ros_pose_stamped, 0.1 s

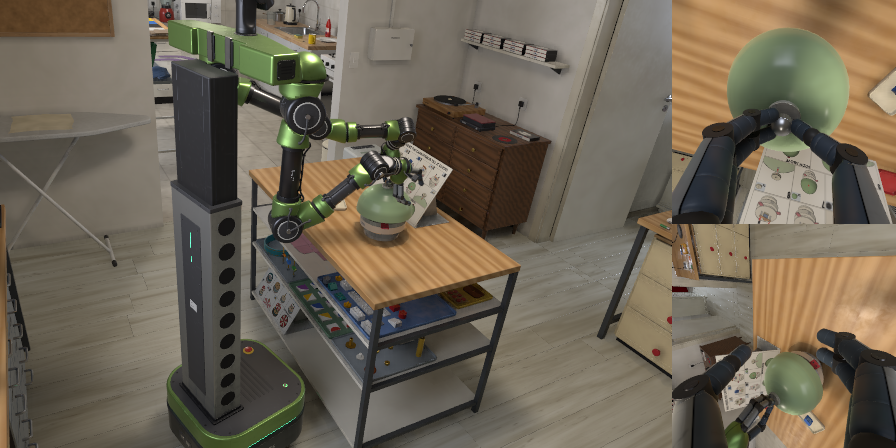R 499 -361 328, 62 -12 -78, -78 0 -62, 72, tips 0 -45 146, 12 44 147, -12 44 147. L 655 -111 245, -1 -7 -100, 7 100 -7, 12, tips 0 15 144, 12 -14 145, -12 -15 146. Base. Camera -927 -1407 1093, 63 62 -47, 73 -68 9
right_pose: {position: {x: 0.4989, y: -0.3606, z: 0.3280}, orientation: {x: -0.653, y: 0.680, z: -0.273, w: 0.190}}
right_gripper: {position: 0.0721}
right_thumb: {thumb_x: 0.0000, thumb_y: -0.0453, thumb_z: 0.1455}
right_index: {index_x: 0.0115, index_y: 0.0439, index_z: 0.1468}
right_middle: {middle_x: -0.0115, middle_y: 0.0438, middle_z: 0.1468}
left_pose: {position: {x: 0.6553, y: -0.1113, z: 0.2452}, orientation: {x: -0.034, y: -0.999, z: 0.034, w: 0.002}}
left_gripper: {position: 0.0121}
left_thumb: {thumb_x: 0.0000, thumb_y: 0.0151, thumb_z: 0.1441}
left_index: {index_x: 0.0115, index_y: -0.0135, index_z: 0.1450}
left_middle: {middle_x: -0.0115, middle_y: -0.0148, middle_z: 0.1457}
base: {forward: 0.0000, left: 0.0000, turn_left: 0.000}

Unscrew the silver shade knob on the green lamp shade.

right_pose: {position: {x: 0.4990, y: -0.3609, z: 0.3278}, orientation: {x: -0.653, y: 0.680, z: -0.273, w: 0.190}}
right_thumb: {thumb_x: 0.0000, thumb_y: -0.0456, thumb_z: 0.1455}
right_index: {index_x: 0.0115, index_y: 0.0439, index_z: 0.1470}
right_middle: {middle_x: -0.0115, middle_y: 0.0439, middle_z: 0.1470}
left_pose: {position: {x: 0.6569, y: -0.1122, z: 0.2462}, orientation: {x: -0.094, y: -0.995, z: 0.036, w: 0.000}}
left_gripper: {position: 0.0000}
left_thumb: {thumb_x: 0.0000, thumb_y: 0.0126, thumb_z: 0.1431}
left_index: {index_x: 0.0115, index_y: -0.0120, index_z: 0.1445}
left_middle: {middle_x: -0.0115, middle_y: -0.0129, middle_z: 0.1452}
base: {forward: 0.0001, left: 0.0001, turn_left: 0.000}
